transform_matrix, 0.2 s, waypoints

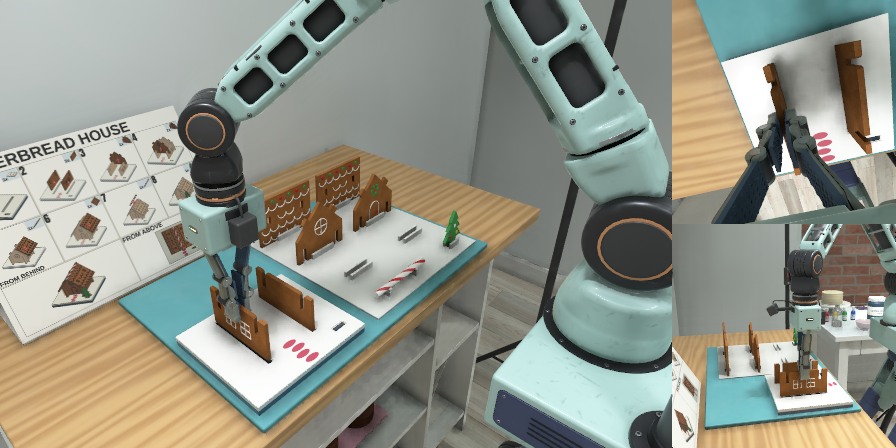R 457 249 99, 1 0 -100, -1 -100 0, 6. Base. Camera -48 572 579, 59 -63 -51, -74 -68 -2
matrix: 1.000 -0.006 0.005 0.457 -0.006 -1.000 0.001 0.249 0.005 -0.001 -1.000 0.099; gripper: 0.006
base: 0.000 0.000 0.000

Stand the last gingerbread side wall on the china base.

matrix: 1.000 -0.006 0.005 0.456 -0.006 -1.000 0.001 0.250 0.005 -0.001 -1.000 0.097; gripper: 0.000
